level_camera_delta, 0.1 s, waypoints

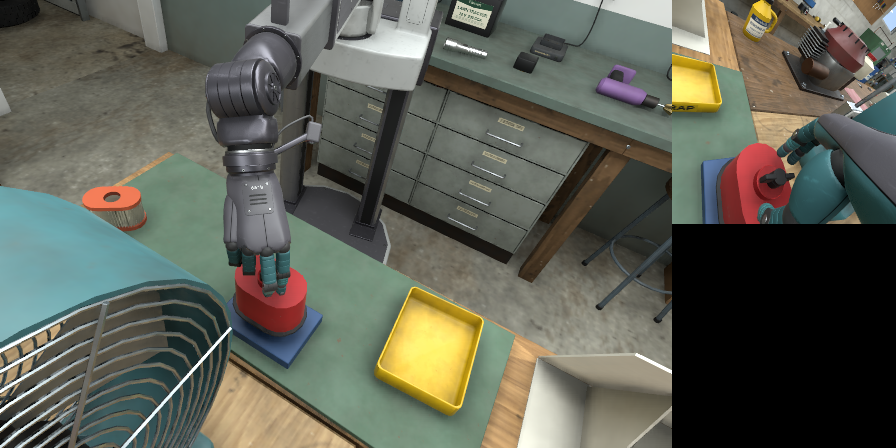R -31 454 352, 1 100 1, 27 1 -96, 55, tips 15 13 122, 24 82 123, 6 83 123, -9 32 78, -18 32 70. Camera 610, 9 71 70, 99 -13 0

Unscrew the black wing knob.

R501500500499551501501t500500500i500500500m500499500r500500500l500500500
